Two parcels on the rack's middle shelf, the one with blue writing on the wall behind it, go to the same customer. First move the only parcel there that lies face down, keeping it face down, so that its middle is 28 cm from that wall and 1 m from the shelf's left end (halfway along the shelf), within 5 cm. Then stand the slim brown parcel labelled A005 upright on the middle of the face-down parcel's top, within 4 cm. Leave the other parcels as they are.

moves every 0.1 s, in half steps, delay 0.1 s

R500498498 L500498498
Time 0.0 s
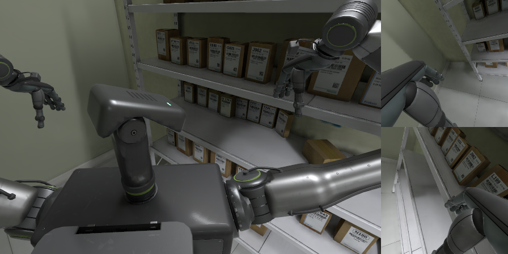C531 R574562390500600500495500600114t518487647i525624648m505625649r485625645l467623622e636557329 L368583416500600500505500400114t518513647i525376648m505376649r485375645l467377622e333529311

R501494496502506502500
R501488494505512505500
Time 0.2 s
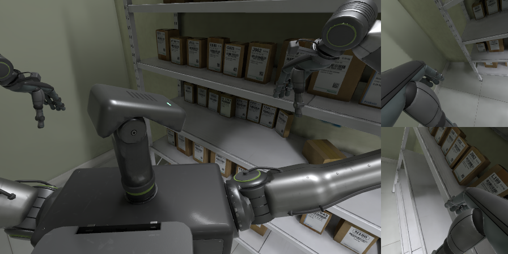C531 R574562390500600500496500600114t518487647i525624648m505625649r485625645l467623622e636557328 L368583416500600500505500400114t518513647i525376648m505376649r485375645l467377622e333528311

R503482491508522509500
R505476491510530512500
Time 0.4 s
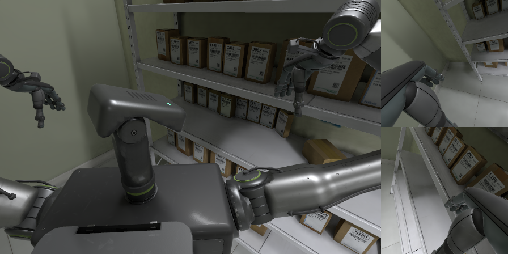C531 R574561390498600502502498600114t518487647i525624648m505625649r485625645l467623622e636556327 L368583416500600500505500400114t518513647i525376648m505376649r485375645l467377622e333528311

R508472488513536516500
R508468486515540518500
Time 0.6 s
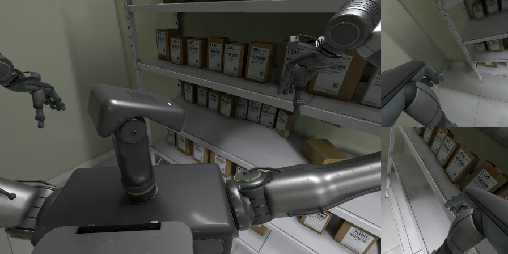C531 R574559390495600505510496599114t518487647i525624648m505625649r485625645l467623622e635556325 L368583416500600500505500400114t518513647i525376648m505376649r485375645l467377622e333528311

R510470488515540518500
R512472488515540518500
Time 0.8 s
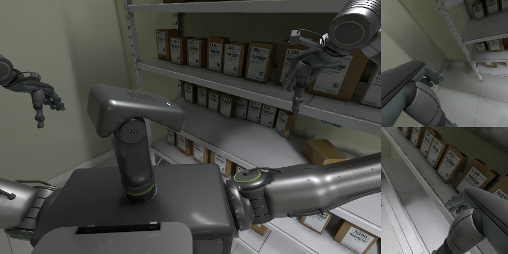C531 R575556389490599511522492597114t518487647i525624648m505625649r485625645l467623622e635556325 L368583416500600500505500400114t518513647i525376648m505376649r485375645l467377622e333528311

R511472484515538518500
R512474486515540518500
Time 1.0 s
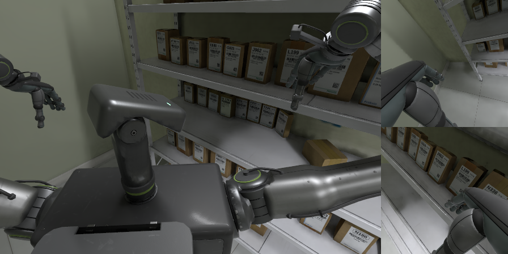C531 R576554388486598517534489593114t518487647i525624648m505625649r485625645l467623622e634555321 L368583416500600500505500400114t518513647i525376648m505376649r485375645l467377622e333528311

R514476485515540518500
R513476484517540517500
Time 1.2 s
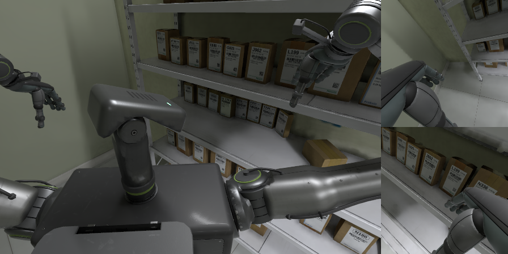C531 R577551388483596523546487588114t518487647i525624648m505625649r485625645l467623622e634555318 L368583416500600500505500400114t518513647i525376648m505376649r485375645l467377622e333528311

R515476483517538517500
R515478483517538517500
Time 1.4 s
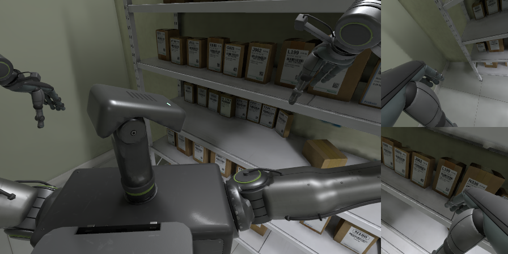C531 R578549387481593532560485579114t518487647i525624648m505625649r485625645l467623622e632554312 L368583416500600500505500400114t518513647i525376648m505376649r485375645l467377622e333528311

R515478483518538519500
R515478481518538519500
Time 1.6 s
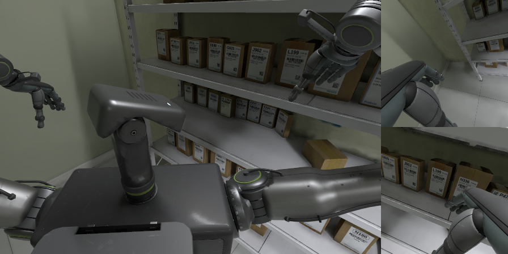C531 R579547386480591537567485573114t518487647i525624648m505625649r485625645l467623622e631554311 L368583416500600500505500400114t518513647i525376648m505376649r485375645l467377622e333528311

R517480481518538519500
R517482481517538517500
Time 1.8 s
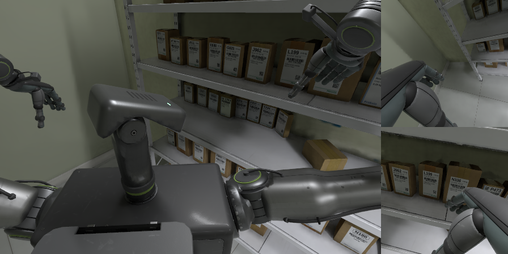C531 R581545385479587544576486563114t518487647i525624648m505625649r485625645l467623622e630553307 L368583416500600500505500400114t518513647i525376648m505376649r485375645l467377622e333528311

R519482481517538517500
R519482479518538519500
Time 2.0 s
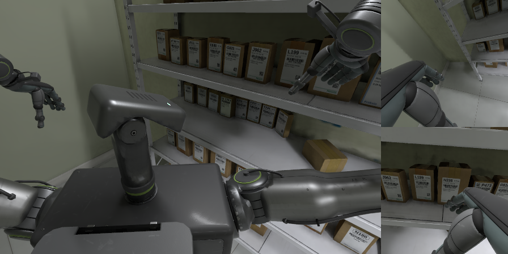C531 R583543384480582553585488551114t518487647i525624648m505625649r485625645l467623622e628552302 L368583416500600500505500400114t518513647i525376648m505376649r485375645l467377622e333528311

R518482477518538519500
R518482477519538519500
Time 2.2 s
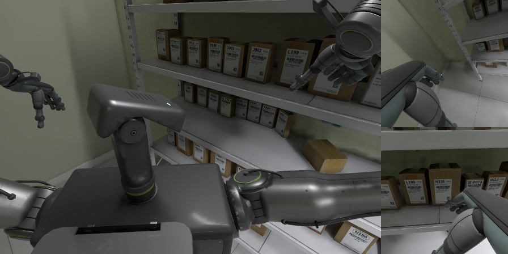C531 R584542383481579558590490542114t518487647i525624648m505625649r485625645l467623622e627552300 L368583416500600500505500400114t518513647i525376648m505376649r485375645l467377622e333528311

R520482476519538517500
R522482476519536517500
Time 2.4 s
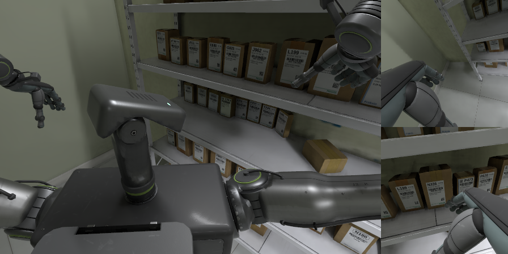C531 R586540381485573566596494528114t518487647i525624648m505625649r485625645l467623622e624551295 L368583416500600500505500400114t518513647i525376648m505376649r485375645l467377622e333528311

R522484476517536517500
R522486474517536517500
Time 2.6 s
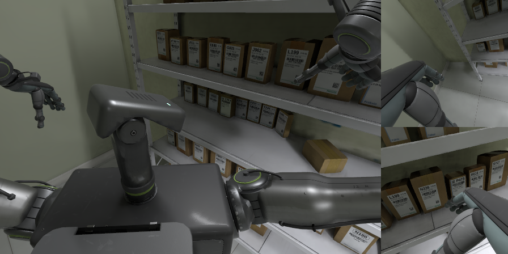C531 R589538379489569572598498517114t518487647i525624648m505625649r485625645l467623622e622550292 L368583416500600500505500400114t518513647i525376648m505376649r485375645l467377622e333528311

R520488474515534516500
R518488475515530514500
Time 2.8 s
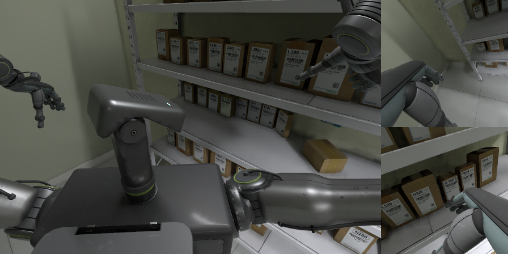C531 R590537377492566575600501509114t518487647i525624648m505625649r485625645l467623622e621550291 L368583416500600500505500400114t518513647i525376648m505376649r485375645l467377622e333528311

R514490477510524510500
R513492482508518509500
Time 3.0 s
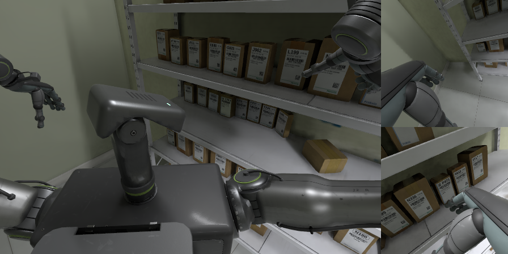C531 R592536375497562579600506498114t518487647i525624648m505625649r485625645l467623622e619549287 L368583416500600500505500400114t518513647i525376648m505376649r485375645l467377622e333528311

R508494486505512505500
R505498493
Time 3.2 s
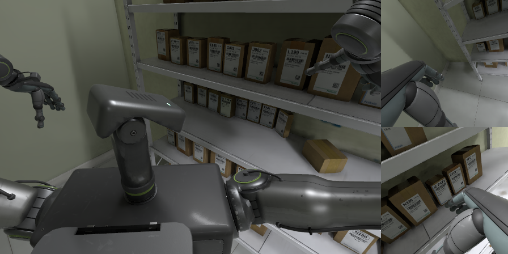C531 R593535374499560580599508494114t518487647i525624648m505625649r485625645l467623622e618549286 L368583416500600500505500400114t518513647i525376648m505376649r485375645l467377622e333528311

R503498495502504502500
R502500498
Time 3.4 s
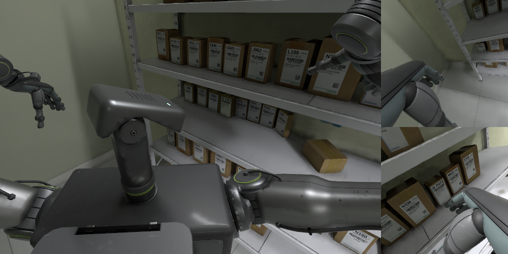C531 R593535374500560580599509493114t518487647i525624648m505625649r485625645l467623622e618549286 L368583416500600500505500400114t518513647i525376648m505376649r485375645l467377622e333528311

R500500498500500500500
hold
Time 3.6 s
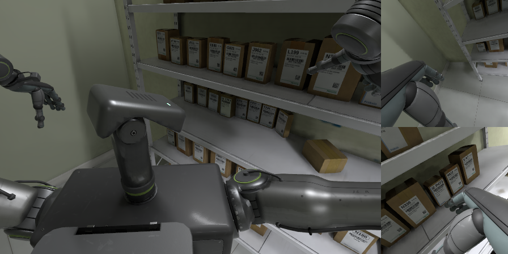C531 R594535374500559580599509493114t518487647i525624648m505625649r485625645l467623622e618549286 L368583416500600500505500400114t518513647i525376648m505376649r485375645l467377622e333528311

R500500498 L500502498
R500506498e500506500 L500506498e498510500
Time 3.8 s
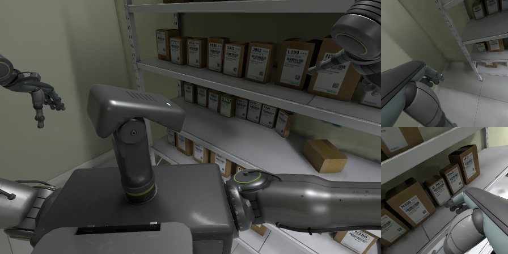C531 R593535374500560580599509493114t518487647i525624648m505625649r485625645l467623622e618549286 L368583416500600500505500400114t518513647i525376648m505376649r485375645l467377622e333528311

R500512498e500514500 L500514498e498516500
R500522498e498522498 L500522498e500524500
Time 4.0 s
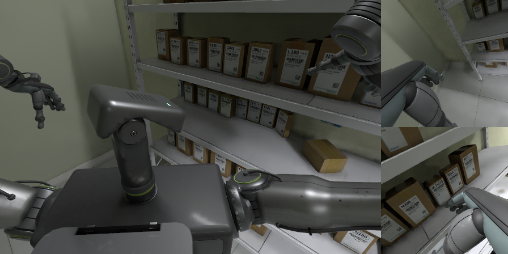C531 R593536374500560580599509493114t518487647i525624648m505625649r485625645l467623622e618550286 L368585416500600500505500400114t518513647i525376648m505376649r485375645l467377622e333529311

R500528498e498530498 L500528498e500532500
R502538498e498538498 L500536498e502540500
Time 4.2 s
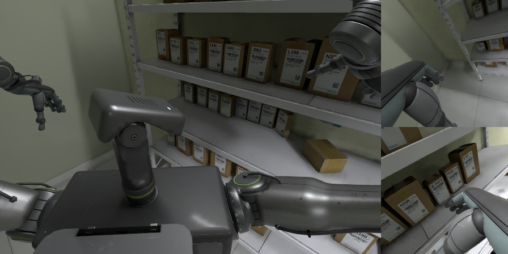C531 R593539374500560580599509493114t518487647i525624648m505625649r485625645l467623622e618552286 L368587416500600500505500400114t518513647i525376648m505376649r485375645l467377622e333532311

R502546498e498546500 L500544498e502546500
R502552498e502554502 L500552498e500552500
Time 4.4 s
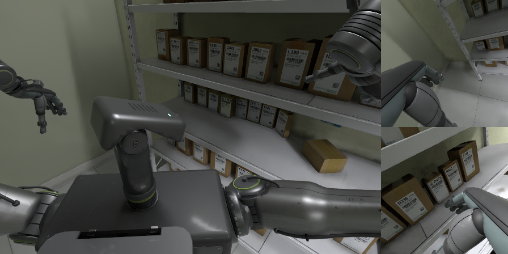C531 R594543374500560580599509493114t518487647i525624648m505625649r485625645l467623622e618556286 L368591415500600500505500400114t518513647i525376648m505376649r485375645l467377622e333536311

R500558498e507556507 L502560498e494558503
R500560498e510556509 L502560498e492558503
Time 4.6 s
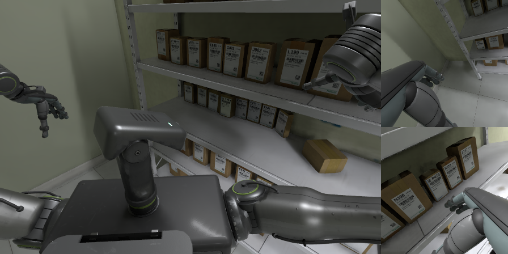C531 R594546374500560580599509493114t518487647i525624648m505625649r485625645l467623622e618559286 L368595415500600500505500400114t518513647i525376648m505376649r485375645l467377622e333538311

R500558500e507554507 L500558500e494556503
R500556500e505554505 L500554500e498554502
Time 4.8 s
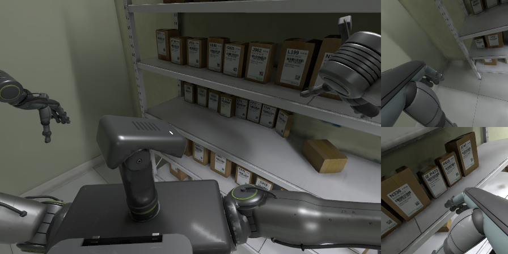C531 R593552374500560580599509493114t518487647i525624648m505625649r485625645l467623622e619564287 L368600415500600500505500400114t518513647i525376648m505376649r485375645l467377622e332544312

R500552498e500552500 L500552498e500552500
R500552498e500550500 L500550498e500552500
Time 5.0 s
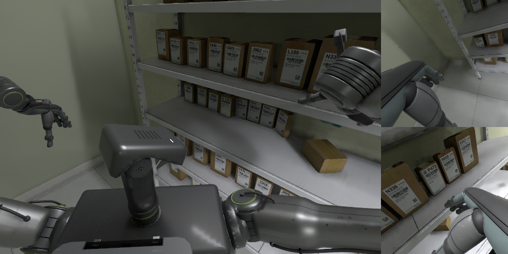C531 R593558374500560580599509493114t518487647i525624648m505625649r485625645l467623622e620571288 L368606416500600500505500400114t518513647i525376648m505376649r485375645l467377622e332551312

R500550498e500550500 L500550498e498552500
R500548498e500550500 L500548498e500550500
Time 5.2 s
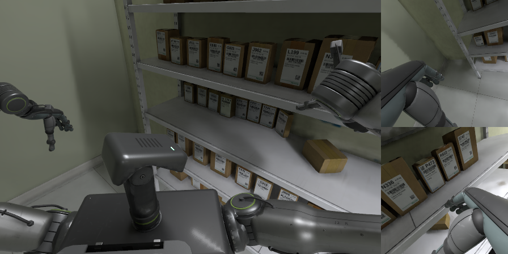C531 R593563374500560580599509493114t518487647i525624648m505625649r485625645l467623622e620576288 L368611416500600500505500400114t518513647i525376648m505376649r485375645l467377622e332555312

R500546498e498548498 L502546498e502548500
R502546498e497548496 L502546498e502548500
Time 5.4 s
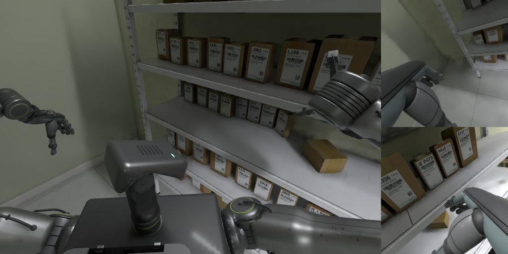C531 R593567374500560580599509493114t518487647i525624648m505625649r485625645l467623622e620580287 L368615416500600500505500400114t518513647i525376648m505376649r485375645l467377622e331560312

R502548498e498550498 L500548498e502550500
R500552498e500554500 L500552498e498554500
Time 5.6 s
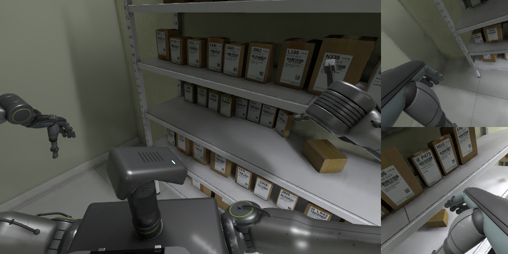C531 R594571374500560580599509493114t518487647i525624648m505625649r485625645l467623622e619584287 L368619415500600500505500400114t518513647i525376648m505376649r485375645l467377622e332564312

R500552498e500552500 L500552500e500552500
R500550498e500550498 L500550500e500550500
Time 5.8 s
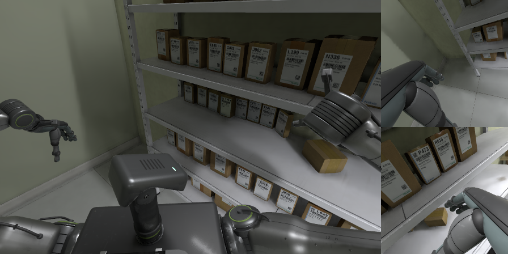C531 R594575374500560580599509493114t518487647i525624648m505625649r485625645l467623622e619587287 L368623415500600500505500400114t518513647i525376648m505376649r485375645l467377622e332566312

R500548498e498550498 L500548498e502550500
R500550498e500550500 L500550498e498552500
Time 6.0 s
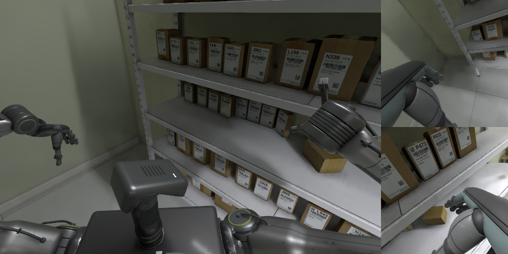C531 R594580374500560580599509493114t518487647i525624648m505625649r485625645l467623622e619593287 L368629416500600500505500400114t518513647i525376648m505376649r485375645l467377622e332573312

R500552498e502550502 L500550498e498552500
R500550498e502550502 L500550498e500550500
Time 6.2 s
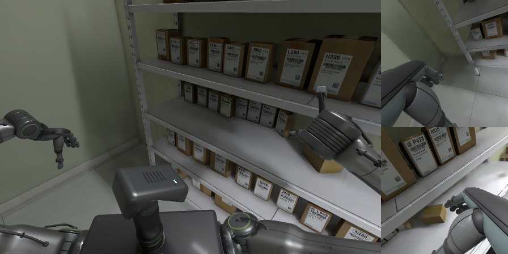C531 R593585374500560580599509493114t518487647i525624648m505625649r485625645l467623622e619598287 L368633415500600500505500400114t518513647i525376648m505376649r485375645l467377622e331578312

R502548498e500550500 L502548498e502548500
R502546498e498548498 L502546498e502548500
